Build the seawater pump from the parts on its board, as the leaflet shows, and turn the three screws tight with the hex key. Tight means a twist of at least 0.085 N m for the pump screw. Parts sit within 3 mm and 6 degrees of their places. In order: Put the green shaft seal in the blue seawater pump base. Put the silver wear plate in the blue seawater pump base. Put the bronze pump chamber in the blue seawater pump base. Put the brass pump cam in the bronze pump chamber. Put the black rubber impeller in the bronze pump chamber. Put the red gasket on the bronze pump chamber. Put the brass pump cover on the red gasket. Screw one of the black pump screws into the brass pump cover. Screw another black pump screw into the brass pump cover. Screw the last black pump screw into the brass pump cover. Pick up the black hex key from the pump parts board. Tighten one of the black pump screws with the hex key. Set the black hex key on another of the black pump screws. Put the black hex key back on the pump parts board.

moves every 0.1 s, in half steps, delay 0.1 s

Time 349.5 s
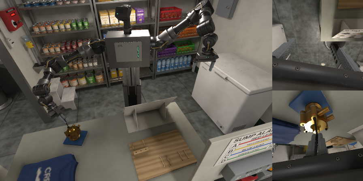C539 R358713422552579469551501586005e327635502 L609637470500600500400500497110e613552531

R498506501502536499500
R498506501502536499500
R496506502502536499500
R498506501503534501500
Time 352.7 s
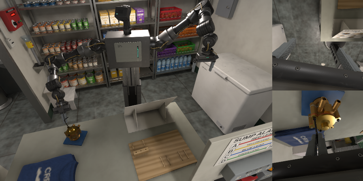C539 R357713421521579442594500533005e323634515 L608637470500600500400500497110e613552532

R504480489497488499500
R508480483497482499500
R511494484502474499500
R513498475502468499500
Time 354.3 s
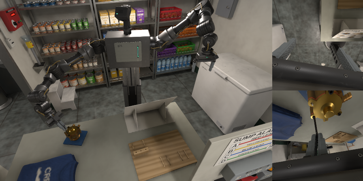C539 R365711404557578474542499591005e343635478 L609637470500600500400500497110e613552531

R501498497
hold
hold
R500500500499500498500
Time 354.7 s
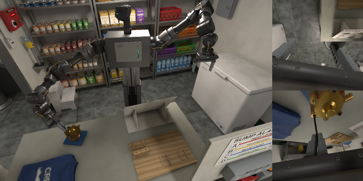C539 R366710403557579477540498592005e345635476 L609637470500600500400500497110e613552531

R499502503494500492500
R500504504489500485500
R497504503490500487500
R499506503
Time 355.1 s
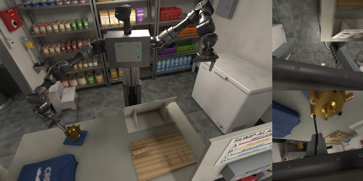C539 R366711404562574473540500592005e344637478 L609637470500600500400500497110e613552531

R500508500
R502508499
R502506499
R502500499
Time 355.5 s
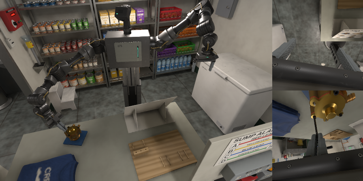C539 R365712404563572472540500592005e344638478 L608637470500600500400500497110e613552531

R500498500
hold
hold
hold
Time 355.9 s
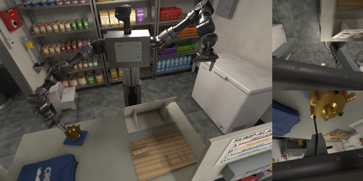C539 R365712404563572472540500592005e344638478 L609637470500600500400500497110e613552531

hold
hold
R501502502
R501504502
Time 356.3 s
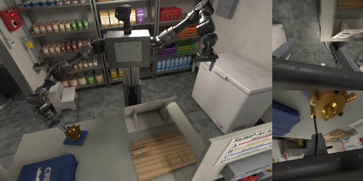C539 R366712404563572472540500592005e344638478 L609637470500600500400500497110e613552531

R501506502500512500500
R501506502500524500500
R501504502500532500500
R498504501501532497500
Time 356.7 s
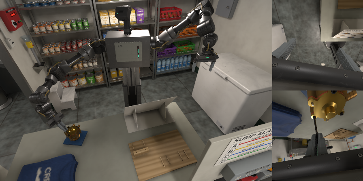C539 R366713404560573466549501587005e340640484 L609637470500600500400500497110e613552531

R498502501501534497500
R500502500502534499500
R501502502501534502500
R499504503500534500500
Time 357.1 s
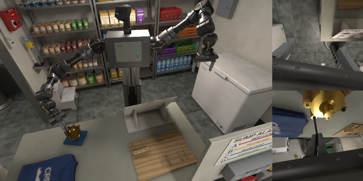C539 R366713403549572452570501572005e333645497 L609637470500600500400500497110e613552531

R498504501501534497500
R498504501502534499500
R498506501502534499500
R498506501502534499500
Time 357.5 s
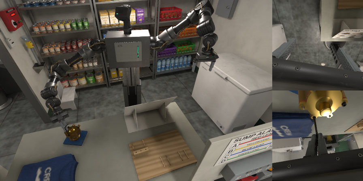C539 R366713403539572442583501556005e331647503 L609637470500600500400500497110e613552531

R498506501502534499500
R498506501503534501500
R499506503502526499500
R499506503502518499500
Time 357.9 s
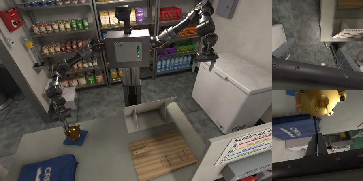C539 R366713403525572435593501537005e330648506 L609637470500600500400500497110e613552531

R499504503502514499500
R500500500500496500500
hold
hold
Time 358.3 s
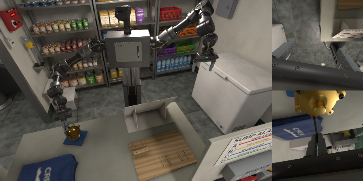C539 R366713403524571434594500535005e330649507 L609637470500600500400500497110e613552531

hold
hold
R498502501500504500500
R498502501500514500500
R498504501500520500500
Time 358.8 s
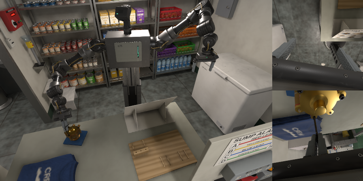C539 R366713403522571433595500532005e330649507 L609637470500600500400500497110e613552531

R500504500503524501500
R498504501503520501500
hold
hold
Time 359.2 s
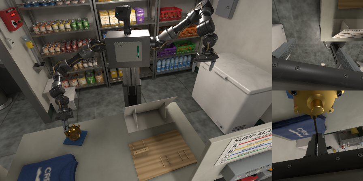C539 R365713403514571431598500521005e331650507 L609637470500600500400500497110e613552531

hold
R499504503500496500500
R499504503500488500500
R501500502
R501496502503494501500
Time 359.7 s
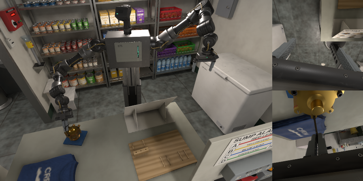C539 R365713403517571432597500525005e331650508 L609637470500600500400500497110e613552531

R500490500
R501484502
R502482504500498500500
R504482505500494500500
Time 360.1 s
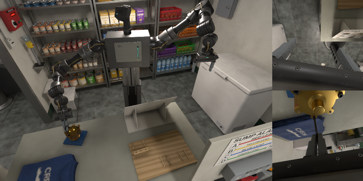C539 R366713403518572433596500527005e331650507 L608637470500600500400500497110e613552531

R507480510499486498500
R511478515499480498500
R516476521499472498500
R523474527499464498500
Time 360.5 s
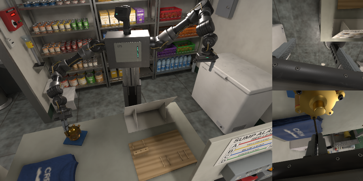C539 R366713404524573436593501536005e330648507 L608637469500600500400500497110e613552531

R529472531501460497500
R526484535504460498500
R520494526502460499500
R516502521502458499500
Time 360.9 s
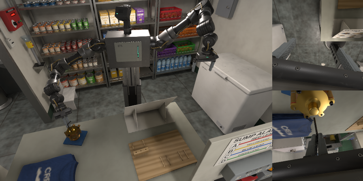C539 R371709410540573445581500559005e329645507 L609637471500600500400500497110e613552532

R514502518502460499500
R517500523500460500500
R518500527500460500500
R517498525500460500500
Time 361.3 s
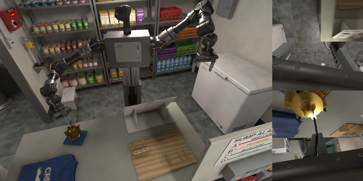C539 R373709413553573457564499577005e329644504 L608637470500600500400500497110e613552531

R517500523500460500500
R515504520500462500500
R511504515500468500500
R510502513502474499500
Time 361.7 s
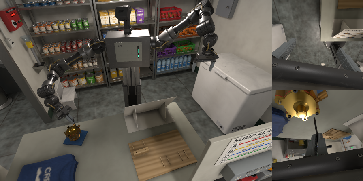C539 R377709418562573472541500591005e332643498 L609637470500600500400500497110e613552531

R507500510502482499500
R506500508500488500500
R502500506
hold
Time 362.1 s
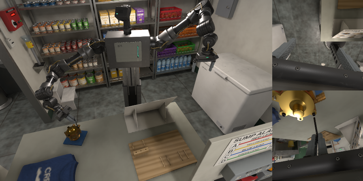C539 R378710420566573482527500596005e334642493 L609637470500600500400500497110e613552531

hold
hold
R500502500
R497504499499500498500
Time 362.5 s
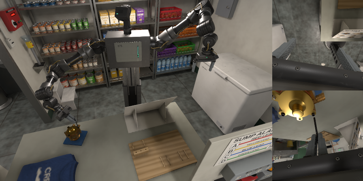C539 R378710420566573482527500596005e334642493 L608637470500600500400500497110e613552531

R497508499498500496500
R497510499
R500510500
R500508500
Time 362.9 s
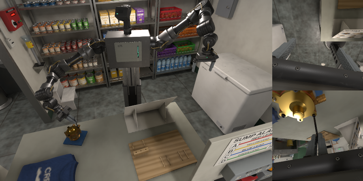C539 R378711420567572481527500596005e335643493 L609637470500600500400500497110e613552531

R500506500
R500500500
hold
R500500500
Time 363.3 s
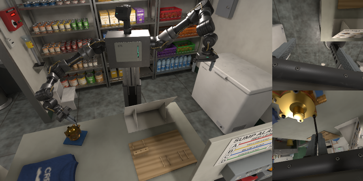C539 R378712420567571481527500596005e335643493 L609637470500600500400500497110e613552531

hold
hold
hold
R499500503
R495502504
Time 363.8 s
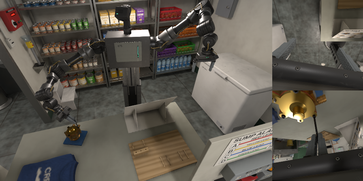C539 R378712420567572481527500596005e335643493 L609637470500600500400500497110e613552531

R494504502500506500500
R494506502500518500500
R499502503501528502500
R498502501503532501500
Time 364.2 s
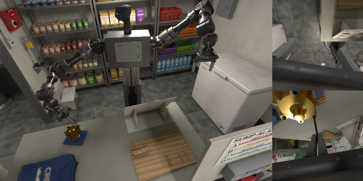C539 R377712420567571477532500595005e333643496 L609637470500600500400500497110e613552531

R498504501502534499500
R497504499502534499500
R500504500501534502500
R500504500501534502500
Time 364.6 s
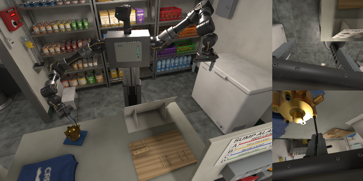C539 R377712420560571463552500585005e329645506 L609637470500600500400500497110e613552531

R498504501500534500500
R498504501502536499500
R498504501502534499500
R500504500501534502500
